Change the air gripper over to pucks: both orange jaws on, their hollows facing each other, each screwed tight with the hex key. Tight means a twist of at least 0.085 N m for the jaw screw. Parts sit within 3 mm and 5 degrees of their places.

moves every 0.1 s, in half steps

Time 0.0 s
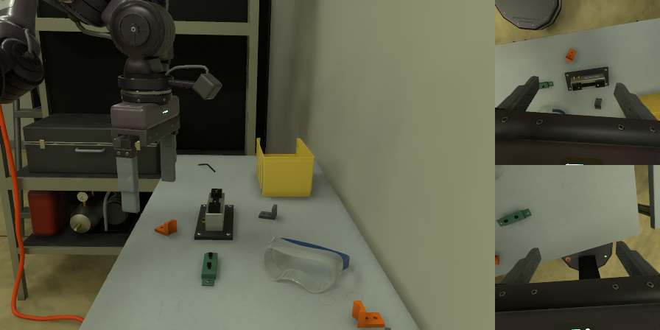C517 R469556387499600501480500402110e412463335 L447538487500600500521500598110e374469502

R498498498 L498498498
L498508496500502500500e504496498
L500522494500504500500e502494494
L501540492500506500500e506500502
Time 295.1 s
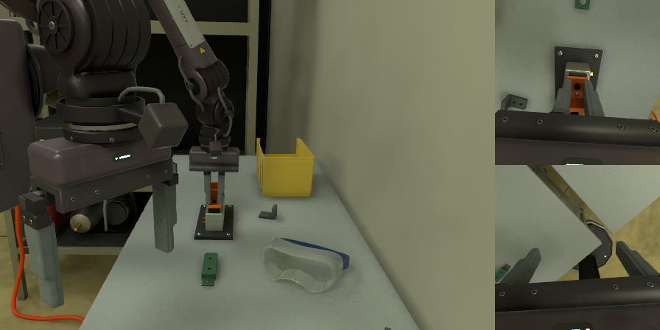C517 R472556336500600501439500421110e398464314 L483598479499600500400499499016e445462469

hold
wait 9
L498496500502500498497
hold
L496498498500500500500
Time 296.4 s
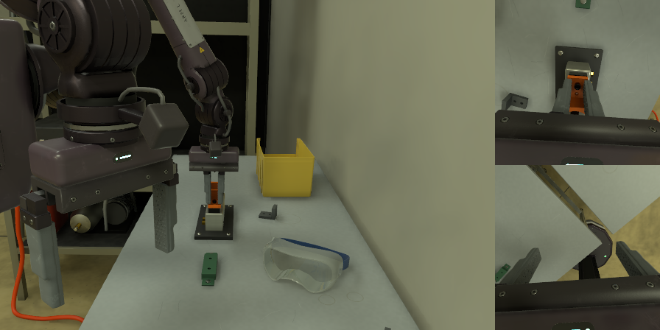C517 R472556336500600501439500421110e398464314 L483598479500600500400500499013e445461469

L496500498498500500497
hold
L498498500500500500497
hold
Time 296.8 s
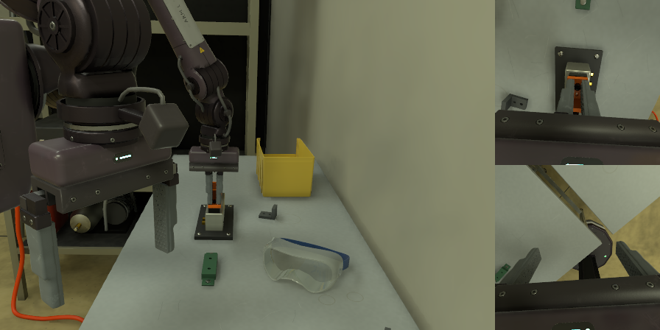C517 R472556336500600501439500421110e398464314 L483598479500600500400500499009e445461469

L496498500
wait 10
L498498500
hold
hold
hold
hold
L498498500500500500507
hold
hold
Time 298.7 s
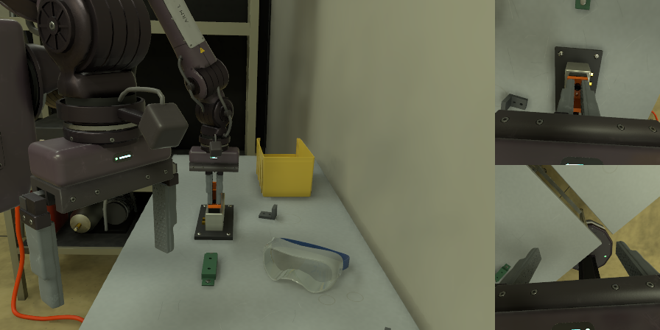C517 R472556336500600501439500421110e398464315 L483598479500600500400500499009e445461469

hold
hold
hold
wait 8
L496498500500486500500
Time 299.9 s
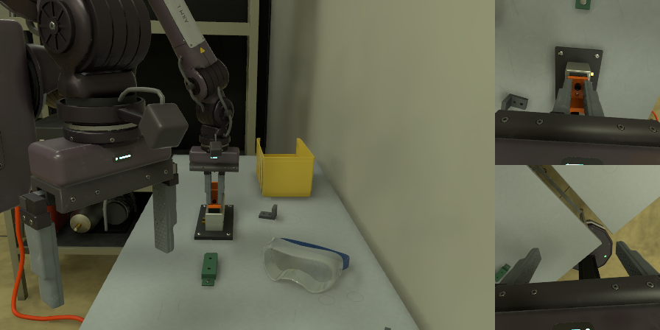C517 R472556336500600501439500421110e398464314 L483598479500600500400500497016e445461469

L496498500500462500500
L498498498500446500500
L498498498500440498500
L496500500500438498500
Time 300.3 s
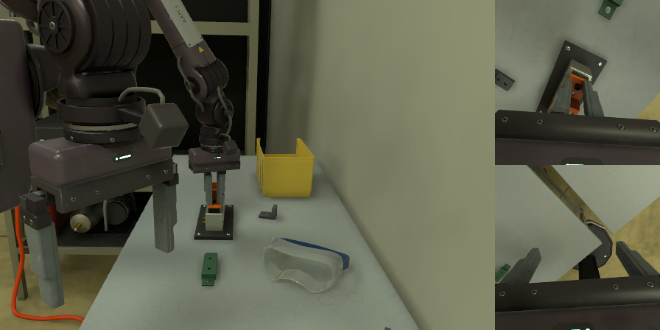C517 R472556336500600501439500421110e398464314 L483598479500600500410500457016e443462472

L496500500500440500500
L498498500500440500500
L498498498500440500500
L496498500502440500500
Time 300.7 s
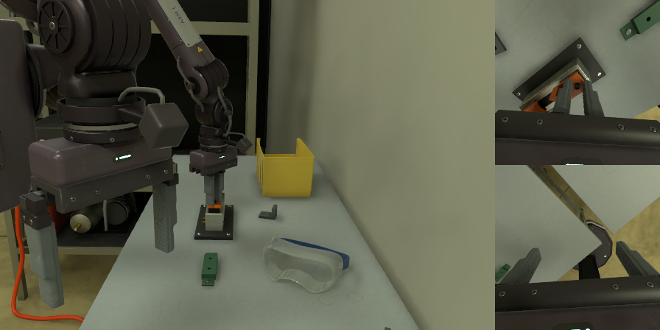C517 R472556336500600501439500421110e398464314 L483598479500600500439500421016e440464475

L498498500502442500500
L498498498500442500500
L498498498500440500500
L498498500500440500500
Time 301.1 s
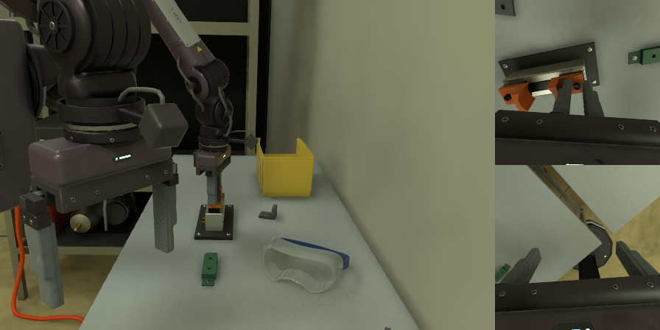C517 R472556336500600501439500421110e398464314 L483598479500600500481500402016e438466477

L498498502500440500500
L498498500500440500500
L498498500500440500500
L498498500500440500500
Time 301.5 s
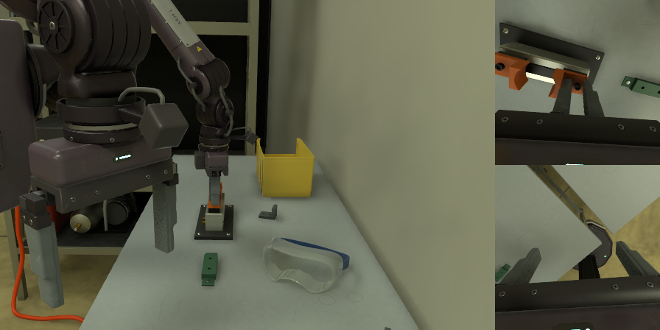C517 R472556336500600501439500421110e398464314 L483598480500600500521500402016e436468480

L498498500502440500500
L496500500502440500500
L496500498500440500500
L496498500500440500500
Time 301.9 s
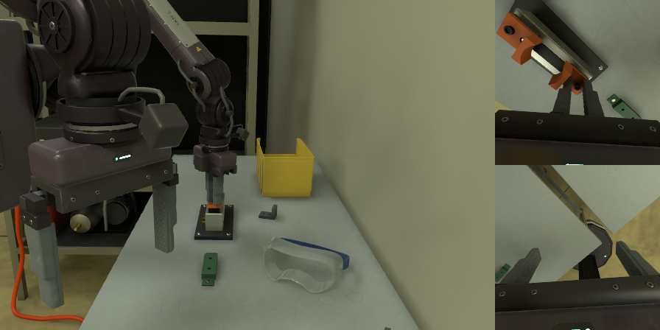C517 R472556336500600501439500421110e398464314 L483598480499600500567501426016e433470483

L498498500500442500500
L498498500500440500500
L498498498500440498500
L496498500502440500500
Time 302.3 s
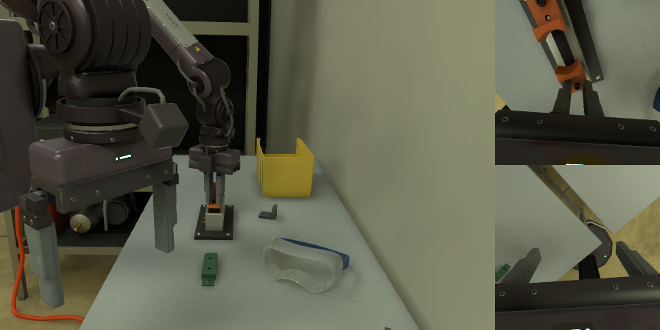C517 R472556336500600501439500421110e398464314 L483598480500600500593500464016e431472485

L496498500502440500500
L498498500500440500500
L498498500500454500500
L498498500500480500500
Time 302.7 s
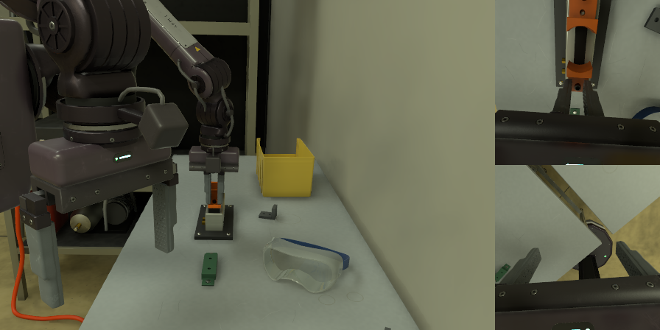C517 R472556336500600501439500421110e398464314 L483598480499600501600501501016e430475487

L498498498500496500500
hold
hold
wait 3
L498500500500500500497
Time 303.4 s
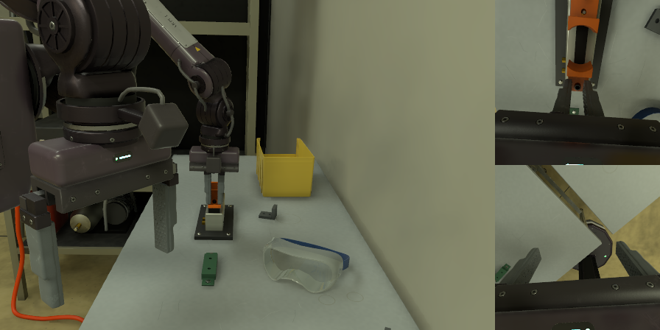C517 R472556336500600501439500421110e398464314 L483598480499600501600501502016e430475487

hold
L498498500
L498498500500500498497
hold
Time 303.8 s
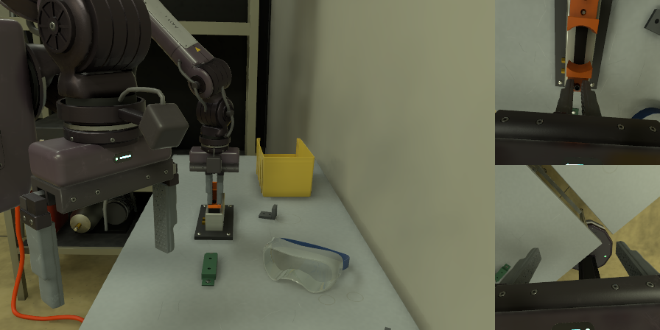C517 R472556336500600501439500421110e398464314 L483598480500600500600500502011e430475487

L498498498500500500497
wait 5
L498498500
hold
hold
hold
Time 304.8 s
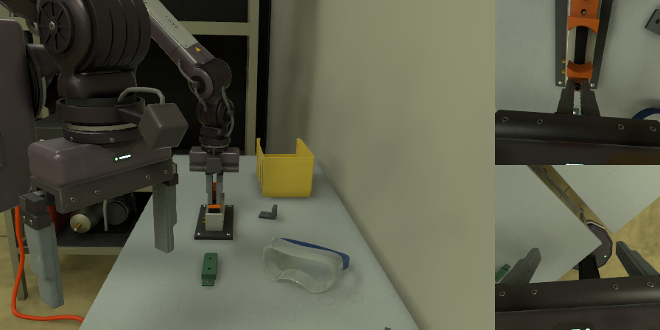C517 R471556336500600501439500421110e398464314 L483598480499600501600501502009e430475487

hold
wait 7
L498498500500508500500
L498498500500520500500
L498498500500526498500
